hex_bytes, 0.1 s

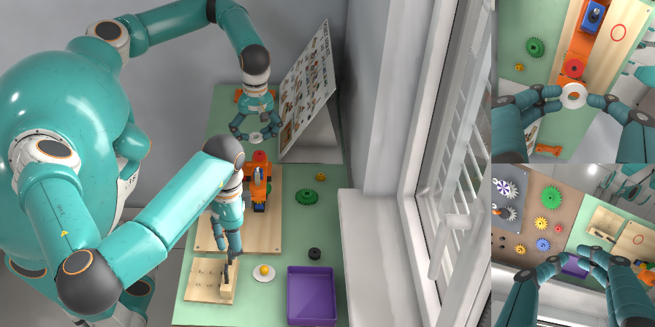R -54 851 754, 0 100 0, -35 0 94, 11, tips 0 -15 145, 12 13 146, -12 14 147. L 3 922 1191, 0 100 0, -97 0 -23, 32, tips 0 27 130, 12 -22 130, -12 -22 130. Base. Camera 1114, -2 65 76, 100 3 0

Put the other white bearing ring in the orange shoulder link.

800800800800800800E878008008008008008008008008009058407A180280B81ADDD800800800800800800800800800800800800
